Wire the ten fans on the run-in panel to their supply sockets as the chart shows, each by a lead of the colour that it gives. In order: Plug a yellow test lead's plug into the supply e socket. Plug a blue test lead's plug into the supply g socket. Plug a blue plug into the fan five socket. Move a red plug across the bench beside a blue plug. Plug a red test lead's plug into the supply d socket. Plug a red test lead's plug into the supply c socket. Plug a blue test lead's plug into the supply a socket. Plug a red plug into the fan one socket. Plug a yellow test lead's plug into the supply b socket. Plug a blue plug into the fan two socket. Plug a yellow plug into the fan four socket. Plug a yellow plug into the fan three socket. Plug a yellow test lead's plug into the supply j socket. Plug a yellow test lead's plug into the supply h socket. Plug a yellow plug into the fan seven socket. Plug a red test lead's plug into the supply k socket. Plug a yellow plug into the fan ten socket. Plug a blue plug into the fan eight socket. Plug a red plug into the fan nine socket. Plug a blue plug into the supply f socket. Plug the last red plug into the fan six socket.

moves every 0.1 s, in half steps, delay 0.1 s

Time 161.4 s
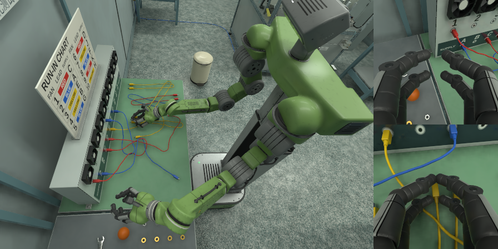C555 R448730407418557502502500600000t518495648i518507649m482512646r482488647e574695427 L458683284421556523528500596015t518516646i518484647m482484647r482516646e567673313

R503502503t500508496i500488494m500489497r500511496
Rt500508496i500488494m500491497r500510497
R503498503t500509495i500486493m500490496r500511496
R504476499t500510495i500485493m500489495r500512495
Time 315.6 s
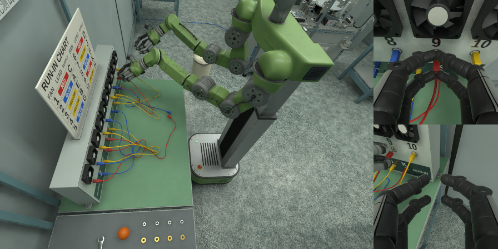C555 R444683511424556467460500592015t518484647i518515647m482516646r482484647e557669496 L423696461418556494493500600000t518504645i518495645m482493646r482509646e538666419

L492498498
L488496498
L484498497
L480498496
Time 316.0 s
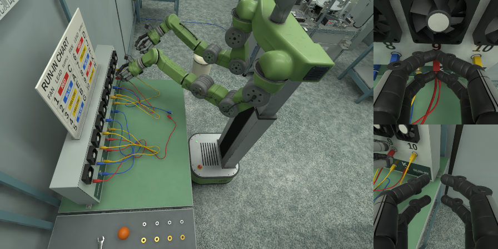C555 R444683511424556467460500592015t518484647i518515647m482516646r482484647e557669496 L422696460418557494493500600000t518504645i518495645m482493646r482509646e536665420

L474498496
L474498496
L482498496
L487500496
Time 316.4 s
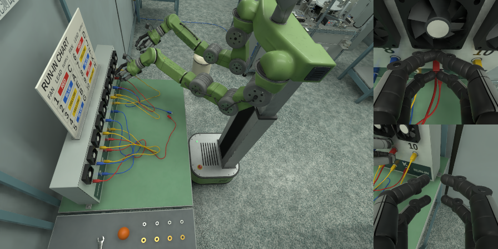C555 R445682510424556467460500592015t518484647i518515647m482516646r482484647e557669496 L420696460418558494493500600000t518504645i518495645m482493646r482509646e534663420

L499500497
L505500497
L507500498
hold
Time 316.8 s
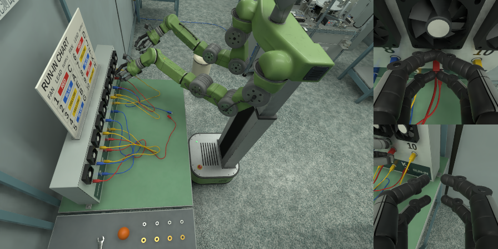C555 R443683511424556467460500592015t518484647i518515647m482516646r482484647e556669496 L420696460418557495493500600000t518504645i518495645m482493646r482509646e535665420

hold
hold
hold
hold
Lt500473481i500539470m500541468r500459469
